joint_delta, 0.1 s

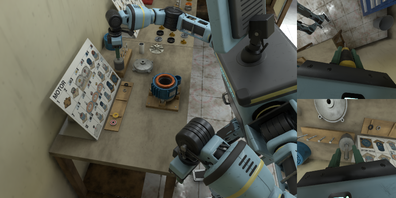R joints 118 47 -86 63 89 -97 11, 607 -419 147, 0 0 -100, -9 100 0, 36. L joints 155 69 -107 117 112 -103 -2, 393 351 257, 0 0 -100, 77 64 0, 29. Torso joints 425. Base. Camera 532 641 927, -6 -67 -74, -100 9 1

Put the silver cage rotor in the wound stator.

R492504492507502516503500 L500500500500500500500471 B500500500
